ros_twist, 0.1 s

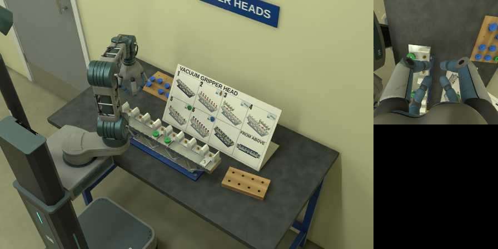R 426 -1 227, 0 -1 -100, 77 -63 0, 35, tips 0 -27 157, 27 0 157, 0 27 157, -27 0 157. Base. Camera -648 -1170 1579, 55 44 -71, 60 -80 -3

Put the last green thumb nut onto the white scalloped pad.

twist: {linear: {x: 0.143, y: 0.079, z: -0.030}, angular: {x: 0.02, y: -0.01, z: 0.74}}
gripper: {position: 0.036}
thumb: {thumb_x: 0.000, thumb_y: 0.000, thumb_z: 0.000}
index: {index_x: 0.000, index_y: 0.000, index_z: 0.000}
middle: {middle_x: 0.000, middle_y: 0.000, middle_z: 0.000}
ring: {ring_x: 0.000, ring_y: 0.000, ring_z: 0.000}
cmd_vel: {linear: {x: 0.000, y: 0.000}, angular: {z: 0.00}}
